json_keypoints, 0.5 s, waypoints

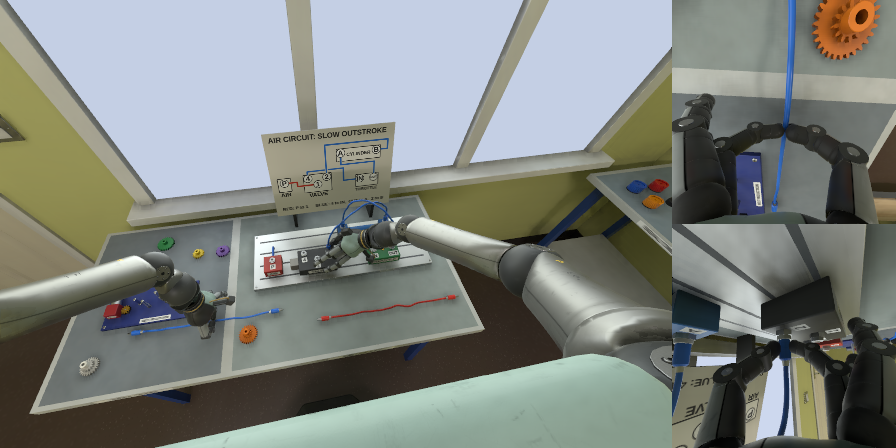R 629 -85 75, 37 65 -66, -87 50 0, 7, tips 0 -12 144, 23 78 145, 0 12 146, -23 84 143. L 462 299 28, 2 0 -100, -100 4 -2, 1, tips 0 11 129, 23 -82 143, 0 -7 131, -23 -92 138. Base. Camera 127 -13 845, 61 -11 -78, -18 -98 0
{"right": {"points": [584.2, -162.8, 154.5, 640.5, -91.6, 74.8, 617.5, -78.4, 74.8], "thumb": [0.0, -12.1, 143.8], "index": [23.0, 77.5, 144.9], "middle": [0.0, 12.2, 145.7], "ring": [-23.0, 84.0, 143.1]}, "left": {"points": [459.9, 298.9, 147.8, 451.7, 299.5, 27.6, 472.3, 298.6, 28.0], "thumb": [0.0, 11.0, 128.5], "index": [23.0, -82.1, 143.0], "middle": [0.0, -7.3, 130.6], "ring": [-23.0, -91.8, 138.1]}, "base": [0.0, 0.0, 0.000]}

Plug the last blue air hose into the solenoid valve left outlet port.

{"right": {"points": [583.8, -161.6, 157.0, 636.8, -89.6, 76.3, 619.4, -79.7, 76.3], "thumb": [0.0, 14.8, 128.9], "index": [23.0, 77.7, 144.9], "middle": [0.0, -27.9, 118.7], "ring": [-23.0, 88.2, 140.2]}, "left": {"points": [461.4, 299.0, 168.9, 453.4, 299.5, 48.7, 473.8, 298.7, 49.1], "thumb": [0.0, 7.9, 127.0], "index": [23.0, -81.6, 143.2], "middle": [0.0, -1.6, 127.1], "ring": [-23.0, -91.0, 139.0]}, "base": [-0.1, -0.1, 0.000]}
